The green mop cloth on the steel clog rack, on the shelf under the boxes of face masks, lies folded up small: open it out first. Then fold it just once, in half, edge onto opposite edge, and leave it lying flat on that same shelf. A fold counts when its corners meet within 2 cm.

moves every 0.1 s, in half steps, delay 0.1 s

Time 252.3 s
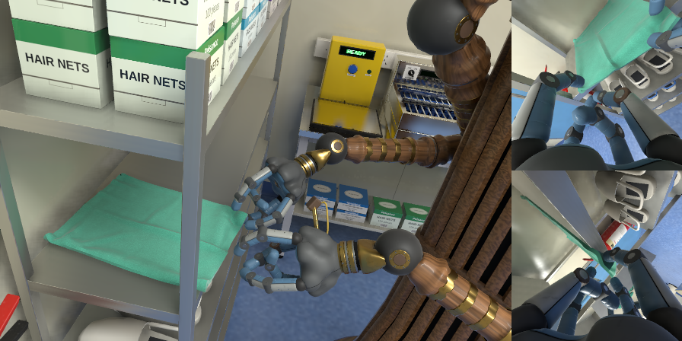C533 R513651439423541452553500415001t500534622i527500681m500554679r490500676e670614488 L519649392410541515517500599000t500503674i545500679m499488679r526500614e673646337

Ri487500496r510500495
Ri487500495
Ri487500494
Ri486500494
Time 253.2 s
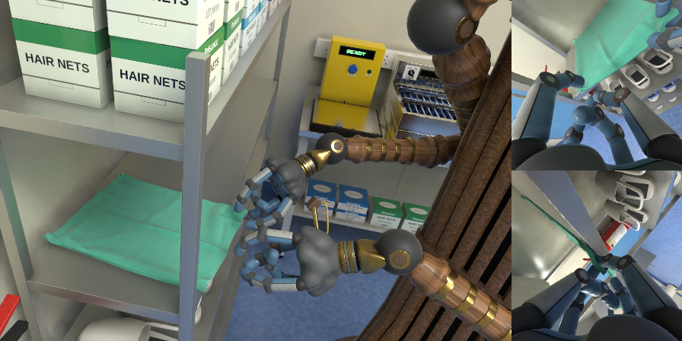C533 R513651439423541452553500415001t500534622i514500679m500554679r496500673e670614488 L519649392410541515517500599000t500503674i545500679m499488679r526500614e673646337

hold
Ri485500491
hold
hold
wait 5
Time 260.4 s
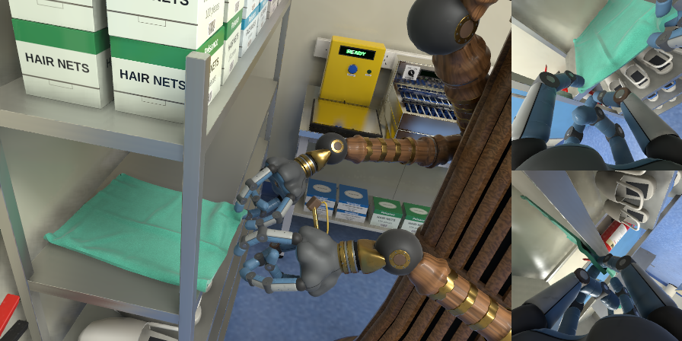C533 R513651439423541452553500415001t500534622i514500679m500554679r496500673e670614488 L519649392410541515517500599000t500503674i545500679m499488679r526500614e673646337

hold
hold
hold
hold
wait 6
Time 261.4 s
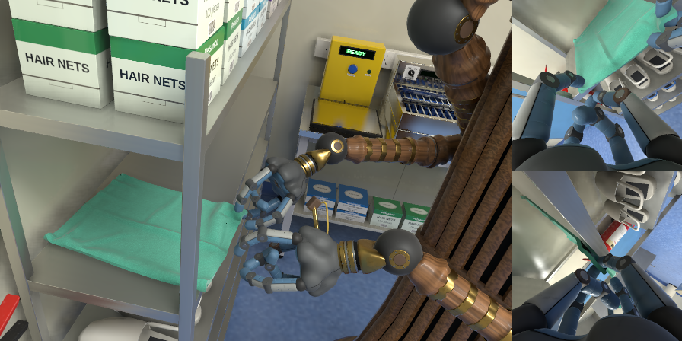C533 R513651439423541452553500415000t500534622i514500679m500554679r496500673e670614488 L519649392410541515517500599000t500503674i545500679m499488679r526500614e673646337

hold
hold
hold
hold
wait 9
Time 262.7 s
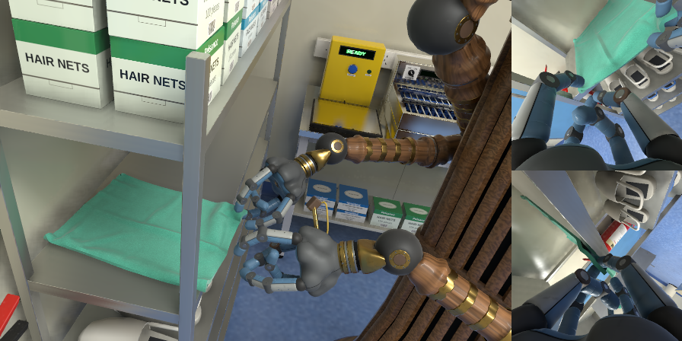C533 R513651439423541452553500415000t500534622i514500679m500554679r496500673e670614488 L519649392410541515517500599000t500503674i545500679m499488679r526500614e673646337

hold
hold
hold
hold
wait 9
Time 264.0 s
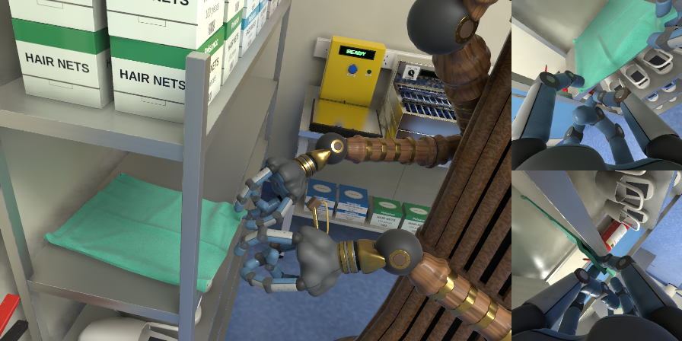C533 R513651439423541451553500415000t500534622i514500679m500554679r496500673e670614488 L519649392410541515517500599000t500503674i545500679m499488679r526500614e673646337

hold
hold
hold
hold
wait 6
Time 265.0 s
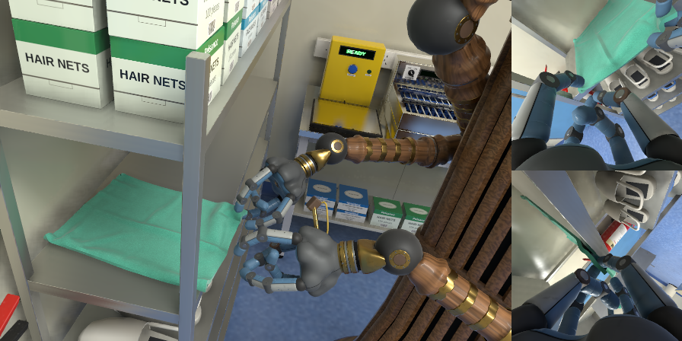C533 R513651439423541452553500415000t500534622i514500679m500554679r496500673e670614488 L519649392410541515517500599000t500503674i545500679m499488679r526500614e673646337

hold
hold
Ri483500490
hold
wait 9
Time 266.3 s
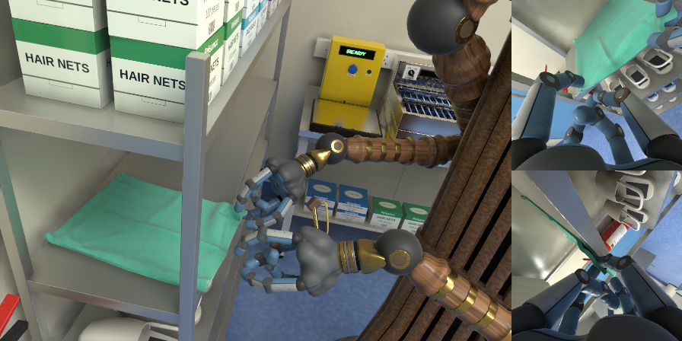C533 R513651439423541452553500415000t500534622i514500679m500554679r496500673e670614488 L519649392410541515517500599000t500503674i545500679m499488679r526500614e673646337

hold
hold
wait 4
R506500499
R509500501
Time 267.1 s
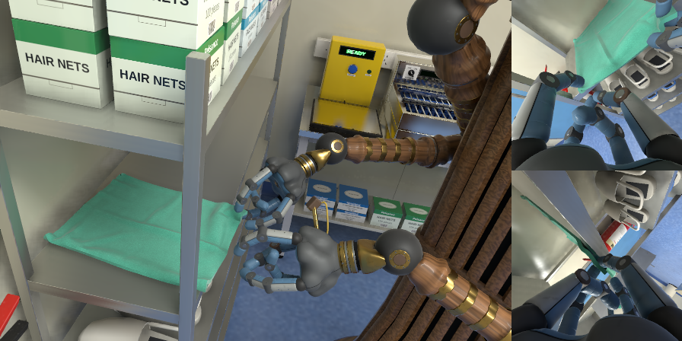C533 R513651439422541452553500415000t500534622i514500679m500554679r496500673e670614488 L519649392410541515517500599000t500503674i545500679m499488679r526500614e673646337

R517502504
R521502508
R522502510
R520502517
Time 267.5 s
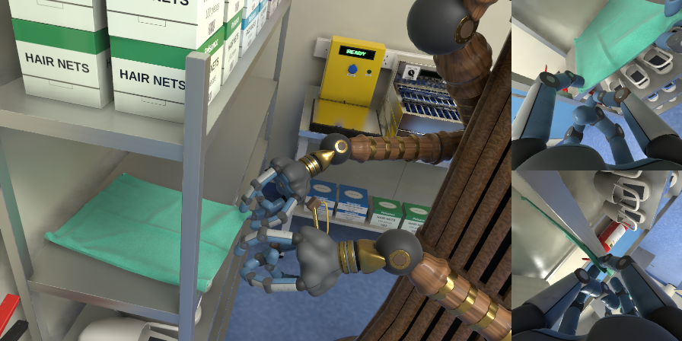C533 R517651441422541452553500415000t500534622i514500679m500554679r496500673e673609491 L519649392410541515517500599000t500503674i545500679m499488679r526500614e673646337

R520502521
R517502524
R513502524e508480520
R508500520e505484513
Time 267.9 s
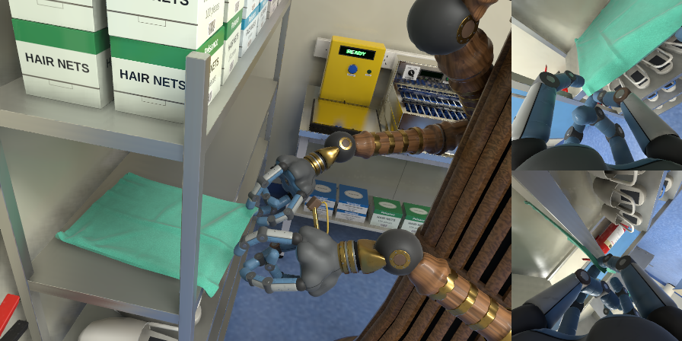C533 R520652446423541451553500415000t500534622i514500679m500554679r496500673e675603497 L519649392410541515517500599000t500503674i545500679m499488679r526500614e673646337

R505500513e502488514
R504502508e500492510
Re502496504
R502498501
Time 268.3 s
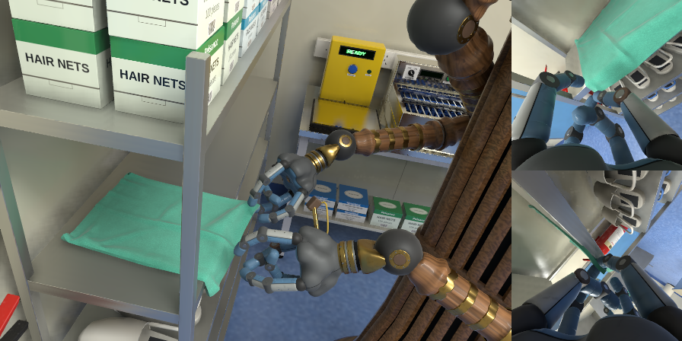C533 R521652448423541451553500415000t500534622i514500679m500554679r496500673e675601499 L519649392410541515517500599000t500503674i545500679m499488679r526500614e673646337

hold
hold
hold
hold
hold
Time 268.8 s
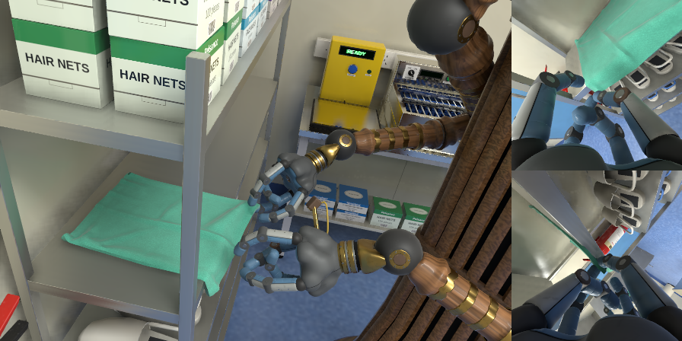C533 R521652449423541451553500415001t500534622i514500679m500554679r496500673e675601500 L519649392410541515517500599000t500503674i545500679m499488679r526500614e673646337

hold
hold
hold
hold
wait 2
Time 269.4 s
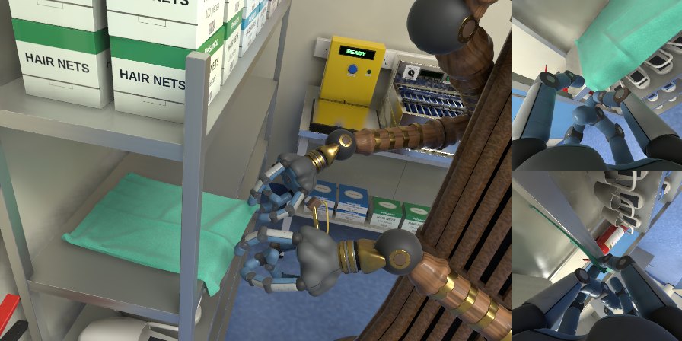C533 R521652449423541451553500415001t500534622i514499679m500554679r496500673e675601499 L519649392410541515517500599000t500503674i545500679m499488679r526500614e673646337

hold
hold
hold
hold
hold
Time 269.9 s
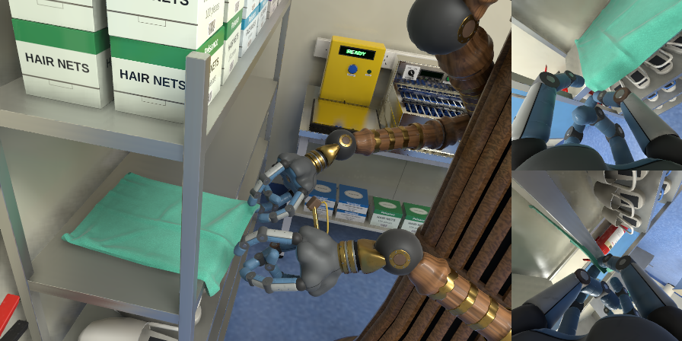C533 R521652449423541451553500415000t500534622i514499679m500554679r496500673e675601499 L519649392410541515517500599000t500503674i545500679m499488679r526500614e673646337

hold
hold
hold
hold
hold
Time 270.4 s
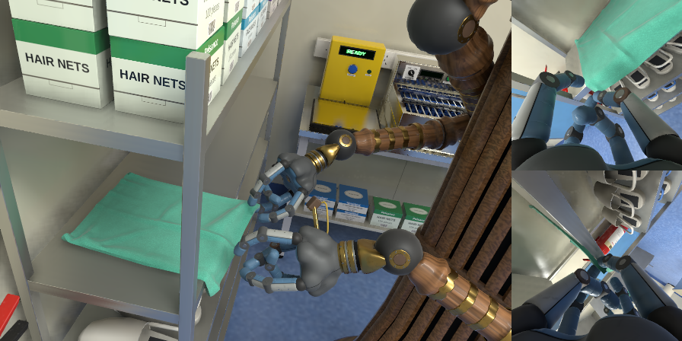C533 R521652449423541451553500415001t500534622i514499679m500554679r496500673e675601499 L519649392410541515517500599000t500503674i545500679m499488679r526500614e673646337

hold
hold
hold
hold
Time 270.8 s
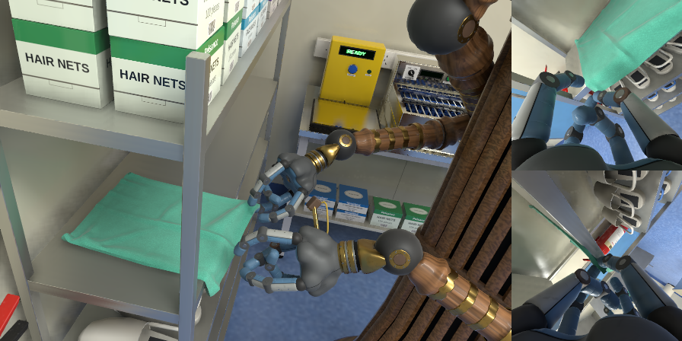C533 R521652449423541451553500415000t500534622i514499679m500554679r496500673e675601499 L519649392410541515517500599000t500503674i545500679m499488679r526500614e673646337

hold
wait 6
Lt500504503i498500500m500503498r500500504
Lt500512501i493500500m501492501r496500513
Lr494500515
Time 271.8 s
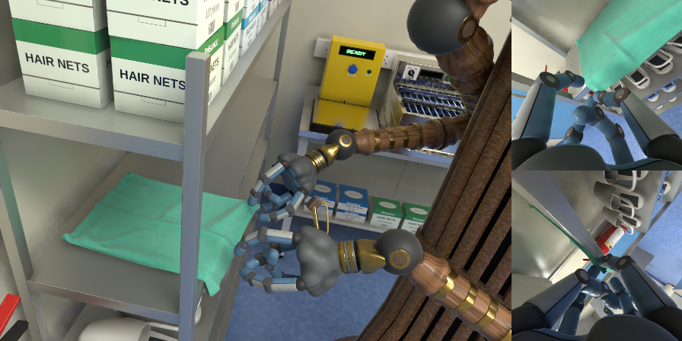C533 R521652449423541451553500415000t500534622i514499679m500554679r496500673e675601499 L519649392410541515517500599000t500505676i544500679m499488679r526500615e673646337

Lt500512500m501492501r493500515
Lt500514502m500492501r492500515
Lt500517503m500492500r491500514
Lt500516503m500492500r491500514
